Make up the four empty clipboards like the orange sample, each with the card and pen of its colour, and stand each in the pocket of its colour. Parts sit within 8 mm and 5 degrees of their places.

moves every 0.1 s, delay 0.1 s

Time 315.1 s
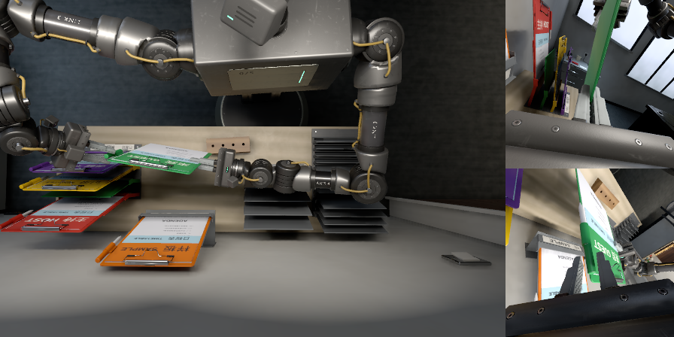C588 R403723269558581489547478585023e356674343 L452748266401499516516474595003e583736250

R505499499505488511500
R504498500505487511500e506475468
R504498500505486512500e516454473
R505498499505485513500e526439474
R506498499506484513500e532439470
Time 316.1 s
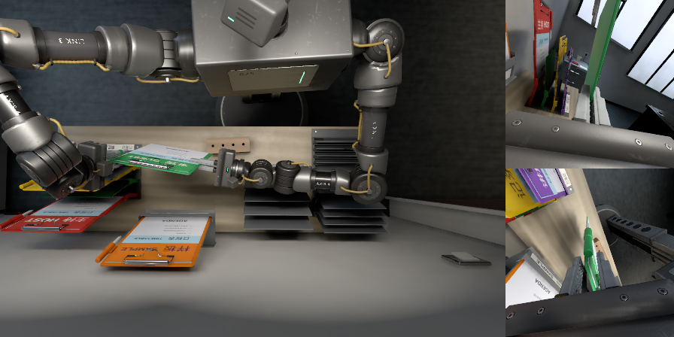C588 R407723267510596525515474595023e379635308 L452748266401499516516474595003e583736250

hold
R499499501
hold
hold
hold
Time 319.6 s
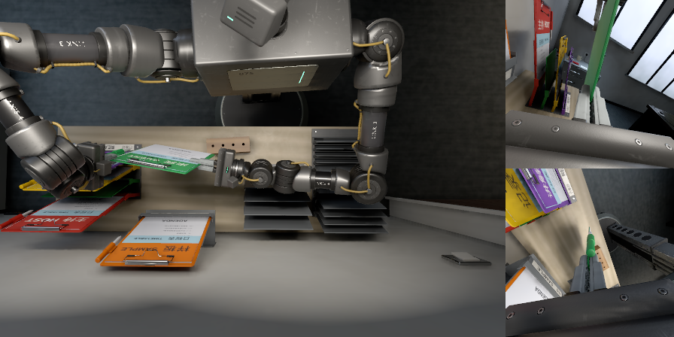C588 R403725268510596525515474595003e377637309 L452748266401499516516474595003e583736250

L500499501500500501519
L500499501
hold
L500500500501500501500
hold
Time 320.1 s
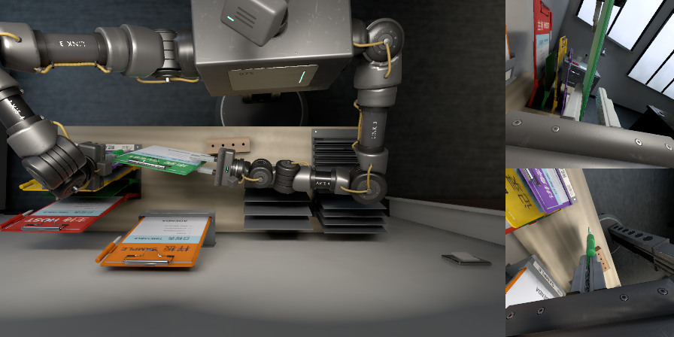C588 R403725268509597524515475596003e377637309 L452748266401498516516474595022e582737250

L501500500
R499499500 L504500500
R489500502 L515500498
R480501501 L528500496500500500528e527493500
R479501491499498497500 L541500493
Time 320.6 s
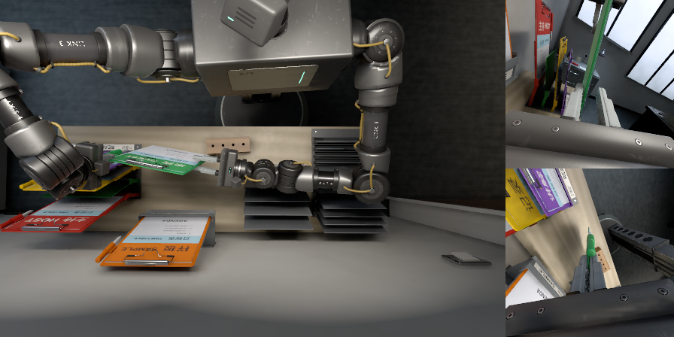C588 R399726268509597524515475596003e376637310 L457748265401498516516474595022e588736251

R484502477498496495500 L547500493
R492504460497494492500 L549501492
R497506447496492490500 L547501492
R499506442495491490500 L539501493
R496506446495492492500 L529500496
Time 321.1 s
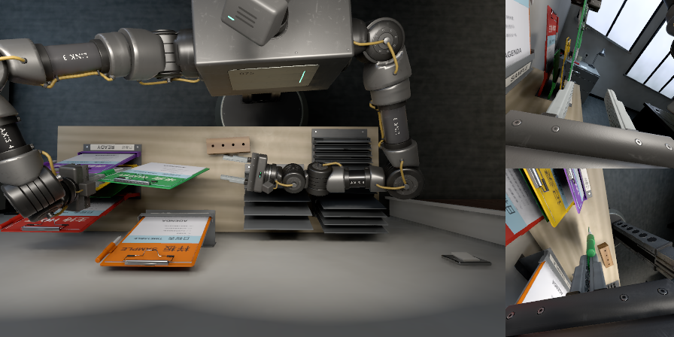C588 R394728248520596521501478598003e379640296 L480748261401498515515474595050e610732255

R489503459497494496500 L516499499e514493503
R482501472498496499500
R478498486499498503500
R475497496500499505500 L499500501
R473496501501500505500
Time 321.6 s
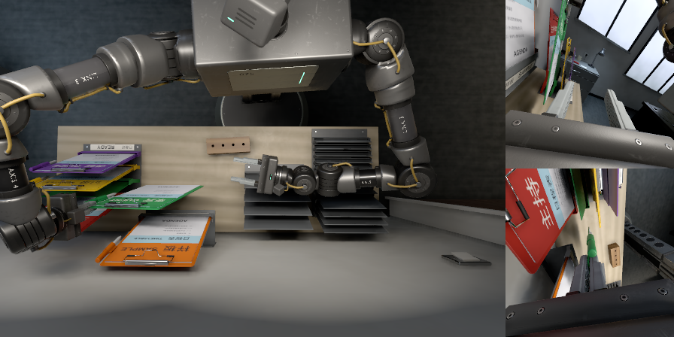C588 R383729235516597520495481598003e387641284 L484748261401498516516474595050e614730256

R470496502501501504500
R464497501501501504500
R458498501500501504500
R454499501499501503500
R453499501499501503500
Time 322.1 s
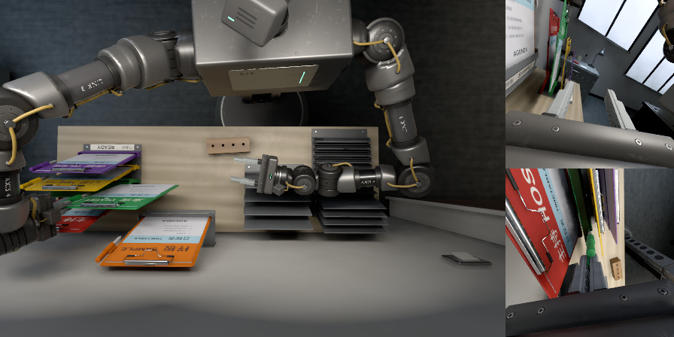C588 R366728235510598520498480598003e389642280 L484748261401498516516474595050e614731256

R452499501499500503500
R452499501499500504500
R453498500499500504500
R456498499499500504500
R462497499499500505500
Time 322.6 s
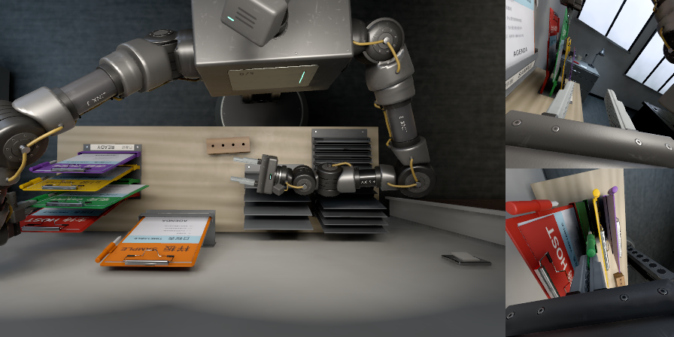C588 R342728236504598519499481598003e388650272 L484748261401498516516474595050e613731256

R469496498500500506500
R477493496500500506500
R484494495500500507500
R492499497499500506500
R499505500499500504500
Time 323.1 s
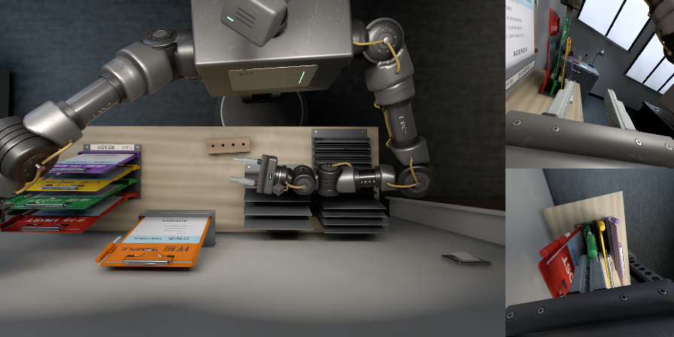C588 R330726234492598520500480598003e389655267 L484748261401498516516474595050e613731256

R506508502
R510509503
R512508502
R511508502499501498500 L501500500
R504509503499501496500
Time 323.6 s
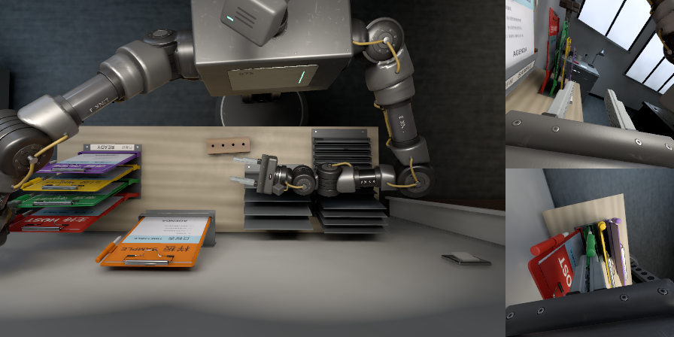C588 R334732236490597520500480598003e388652270 L484748261401498516516474595050e613731256

R496511504499502495500
R491512504499502494500
R488513504499502494500
R487513504499502494500
R488511504
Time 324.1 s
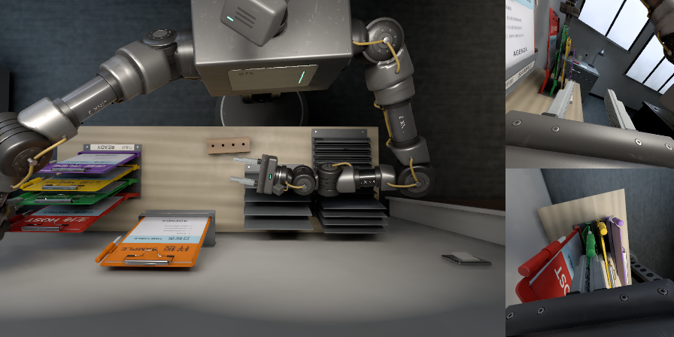C588 R329738238499598520500480598003e384660269 L484748261401498516516474595050e614731256

R493505502499501498500
hold
hold
hold
hold
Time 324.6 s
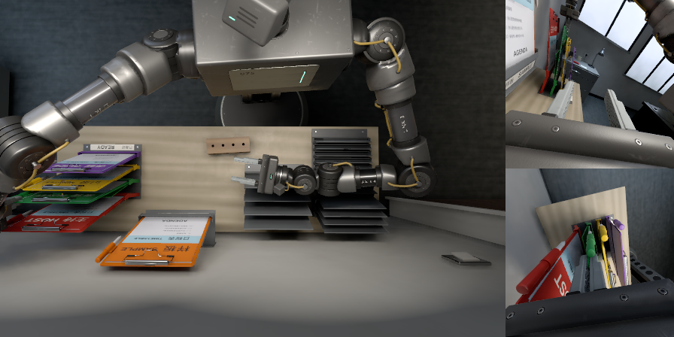C588 R328738238500598520500480598003e383663269 L484748261401498516516474595050e614731256

hold
R499503501 L499500500
L498500499
hold
hold
hold
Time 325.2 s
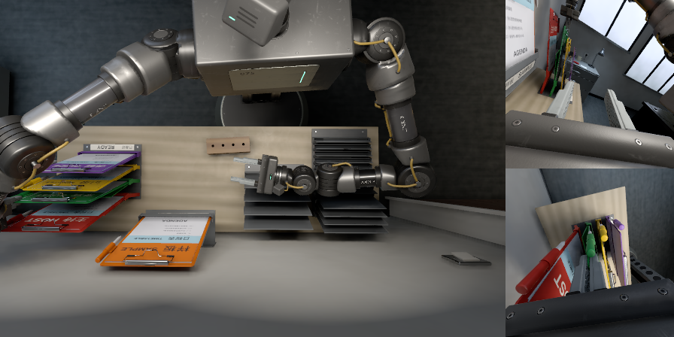C588 R328738238500598520500480598003e383663269 L484748261401498516516474595050e613731255

R498503500499500500510
R498503500499500500509
hold
hold
R501499499
R501497496 L501500501
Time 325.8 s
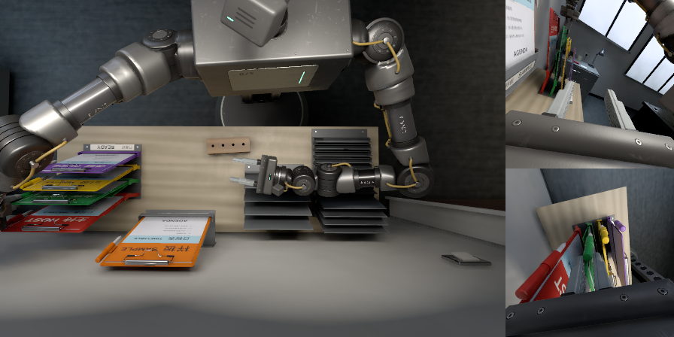C588 R327739238500598519500481598012e382663269 L483748261401498516516474595050e613731255

R501497491
R500497489
R500498490
R501497493
R503497497500500500505
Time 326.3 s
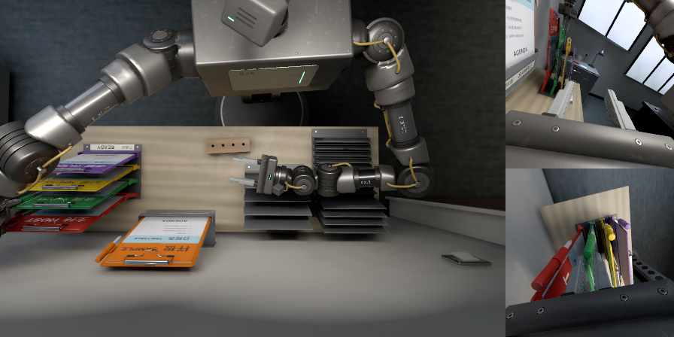C588 R328738234500598519500481598012e384666266 L483748261401498516516474595050e613731255

R504496499
R505494499
R507486495
R510479494
R512478499
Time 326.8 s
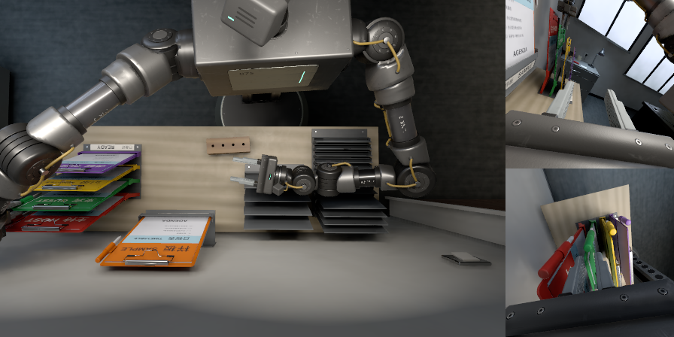C588 R330734232500598519500481598017e387663265 L483748261401498516516474595050e613731255

R513481509500500500533
R515485525
R517488539
R521489547
R523489547e485466556
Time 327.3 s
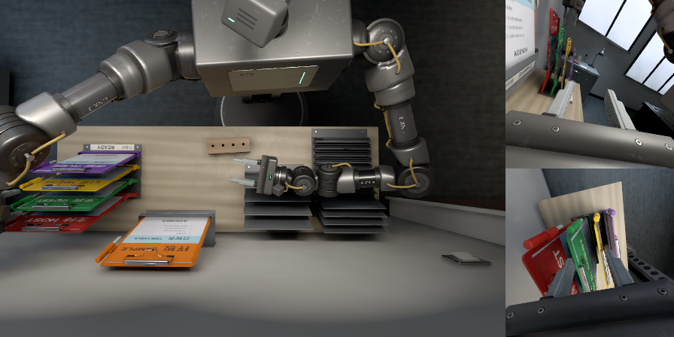C588 R339726245500598519500481598050e386645280 L483748261401498516516474595050e613731255

R521491539e488476548
R515494526
R508498513
hold
R500501500
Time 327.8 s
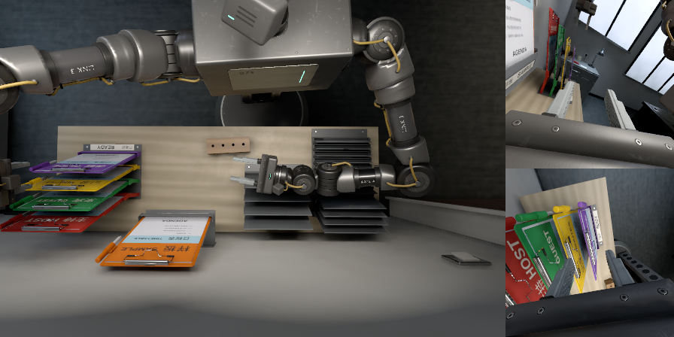C588 R345723256500598519500481598050e382638295 L484748261401498516516474595050e613731255

hold
hold
hold
hold
hold
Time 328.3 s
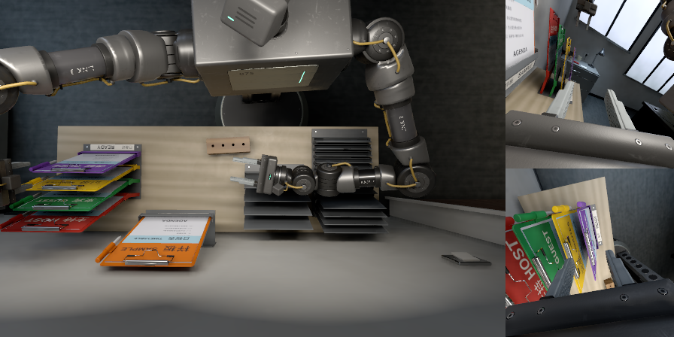C588 R345723257500598519500481598050e382638295 L484748261401498516516474595050e613731255

hold
hold
hold
hold
hold
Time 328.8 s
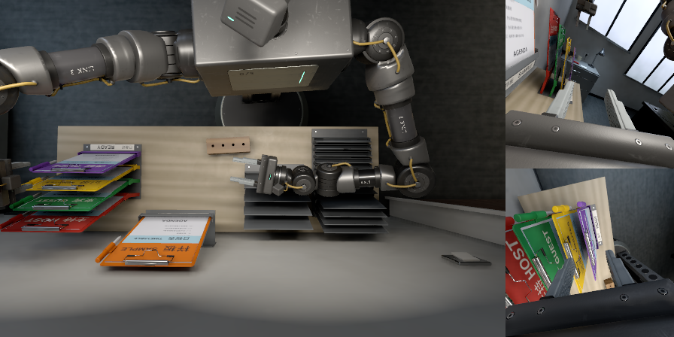C588 R345723257500598519500481598050e382638295 L483748261401498516516474595050e613731255

hold
hold
hold
hold
hold
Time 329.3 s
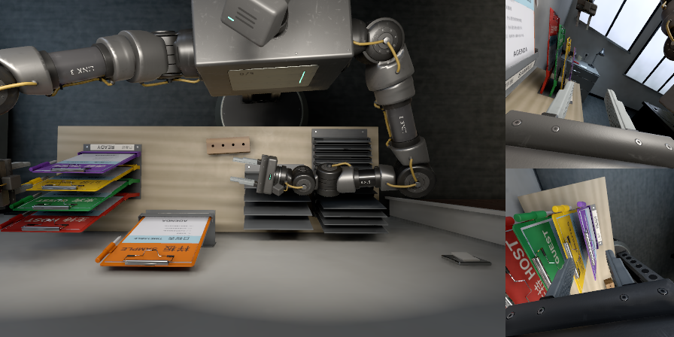C588 R345723256500598519500481598050e382638295 L483748261401498516516474595050e613731255

done
